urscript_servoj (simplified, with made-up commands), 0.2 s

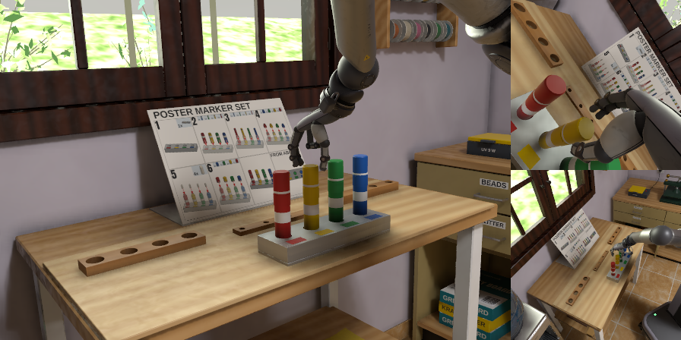R joints 128 -12 -54 136 134 -40 -102, 344 -407 176, 1 -2 -100, 69 -73 2, 48, tips 12 9 104, 20 70 105, 5 69 105, -8 34 55. Torso joints 835. Base. Camera 457 523 365, -1 -98 -21, -100 2 -4
servoj([2.2280, -0.2078, -0.9421, 2.3666, 2.3300, -0.7025, -1.7846])
rq_move(104)
set_thumb([0.012, 0.009, 0.104])
set_index([0.020, 0.070, 0.105])
set_middle([0.005, 0.069, 0.105])
set_ring([-0.008, 0.034, 0.055])
set_torso([0.835])
set_base([0.000, 0.000, 0.0000])

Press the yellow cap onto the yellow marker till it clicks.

servoj([2.3930, -0.2303, -0.9808, 2.3765, 2.1151, -0.6140, -1.6868])
rq_move(101)
set_thumb([0.012, 0.007, 0.104])
set_index([0.020, 0.072, 0.105])
set_middle([0.005, 0.071, 0.105])
set_ring([-0.008, 0.034, 0.054])
set_base([0.000, 0.000, 0.0001])
